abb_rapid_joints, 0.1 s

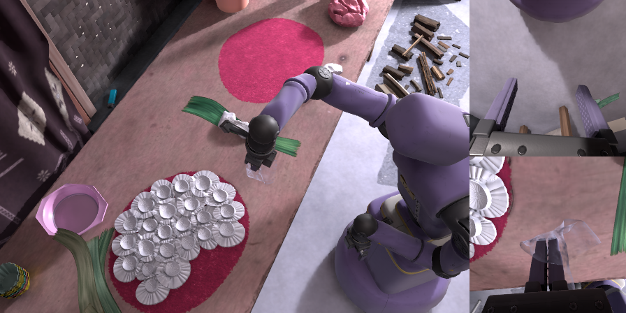R joints 135 37 -102 77 101 -100 -96, 474 -188 868, 12 -12 -98, -72 -69 0, 2. L joints 7 2 -45 111 -5 -104 44, 226 -3 502, -1 0 -100, 0 100 0, 68. Torso joints 117. Camera 594 305 1725, -8 -53 -84, -95 30 -10
T_ROB_R: MoveAbsJ [135.0,36.6,-101.8,77.1,101.3,-100.2,-95.6], vmax, fine, tool0;
T_ROB_R: g_MoveTo 1.7;
T_ROB_L: MoveAbsJ [6.7,2.1,-45.5,111.1,-4.9,-103.7,44.2], vmax, fine, tool0;
T_ROB_L: g_MoveTo 68.0;
Set_torso [117.4];

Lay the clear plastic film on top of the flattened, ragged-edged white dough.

T_ROB_R: MoveAbsJ [135.4,42.1,-102.1,76.1,98.1,-101.2,-100.3], vmax, fine, tool0;
T_ROB_R: g_MoveTo 4.6;
